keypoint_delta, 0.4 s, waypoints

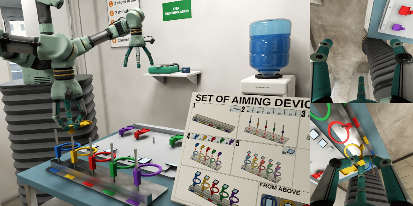R -280 236 826, -1 100 2, -99 -1 14, 14, tips 0 -15 146, 12 7 146, -14 8 146. L -91 100 1435, 0 100 0, 6 0 -100, 142, tips 0 82 147, 71 -41 147, -71 -41 147. Base. Camera 407, -1 21 98, 100 6 0

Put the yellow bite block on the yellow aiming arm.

R500506501486500501513500497t500508496i494496497m508493495 L500500500 B500500500
